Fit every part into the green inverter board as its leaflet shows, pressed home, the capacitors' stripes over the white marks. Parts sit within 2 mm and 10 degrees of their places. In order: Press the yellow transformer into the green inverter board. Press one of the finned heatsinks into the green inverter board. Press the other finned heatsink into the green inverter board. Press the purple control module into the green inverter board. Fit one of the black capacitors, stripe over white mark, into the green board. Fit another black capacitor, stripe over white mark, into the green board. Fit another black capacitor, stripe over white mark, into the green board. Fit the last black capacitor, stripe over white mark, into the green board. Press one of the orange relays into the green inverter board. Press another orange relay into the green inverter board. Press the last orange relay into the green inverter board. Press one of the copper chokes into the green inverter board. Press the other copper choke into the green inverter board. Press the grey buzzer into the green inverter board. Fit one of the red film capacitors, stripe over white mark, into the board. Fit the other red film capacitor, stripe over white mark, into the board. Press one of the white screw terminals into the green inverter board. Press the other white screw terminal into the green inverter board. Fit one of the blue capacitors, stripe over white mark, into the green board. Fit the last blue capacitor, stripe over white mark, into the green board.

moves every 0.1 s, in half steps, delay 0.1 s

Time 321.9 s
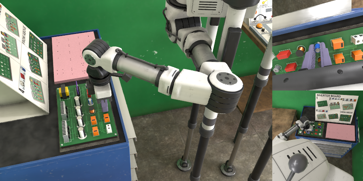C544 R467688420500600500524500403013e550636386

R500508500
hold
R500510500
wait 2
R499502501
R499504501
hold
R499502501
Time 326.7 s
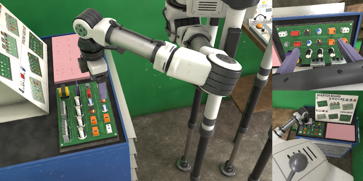C544 R463663421500600500541500409104e546621388

R493478499501492501500
R496488499500496500500
hold
hold
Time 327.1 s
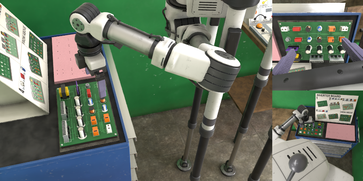C544 R462660421500600500544500410110e545620388

hold
hold
hold
hold
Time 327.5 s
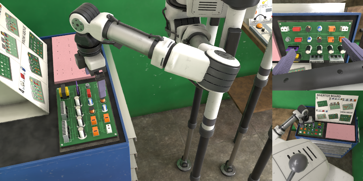C544 R462660421500600500544500410110e545620388

hold
hold
hold
hold
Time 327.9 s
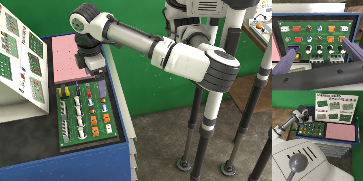C544 R462660421500600500544500410110e545620388

done
